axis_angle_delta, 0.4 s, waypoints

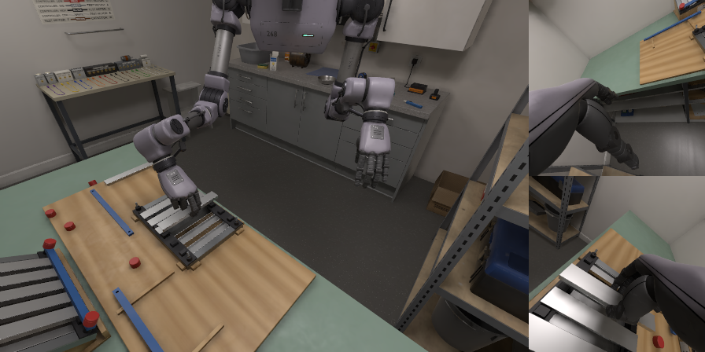R 544 -220 93, -1 0 -100, 51 86 0, 26, tips 14 25 124, 22 66 126, 5 67 126, -12 42 57, -28 40 52. L 410 261 214, 0 0 -100, -100 0 0, 96, tips 15 12 123, 26 -105 124, 5 -106 125, -16 -106 122, -40 -102 103. Base. Camera 1054 103 634, -79 -15 -60, -20 98 2

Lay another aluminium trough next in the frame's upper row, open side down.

right position: 0.6 1.1 -2.0; rotation: -0.03 -0.63 0.77 0.2; gripper: 1.1; thumb: 0.2 1.0 -0.1; index: 0.0 -0.6 -0.1; middle: 0.0 -0.3 -0.1; ring: 0.0 0.0 0.0; little: 0.0 0.0 0.0
left position: 0.0 0.0 0.0; rotation: -1.00 0.04 -0.04 0.1
base: 0.0 0.0 0.0
